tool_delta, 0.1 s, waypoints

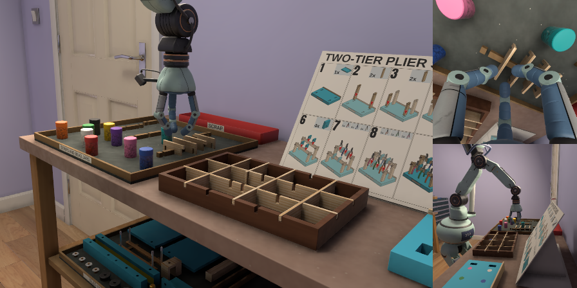R -91 212 914, 0 100 -1, 68 1 73, 25, tips 0 -21 147, 18 10 146, -18 10 147. Base. Camera 280, 1 26 97, 100 -4 0

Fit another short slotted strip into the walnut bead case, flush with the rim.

R500499526500500500499t500500500i500500500m500500500 B500500500
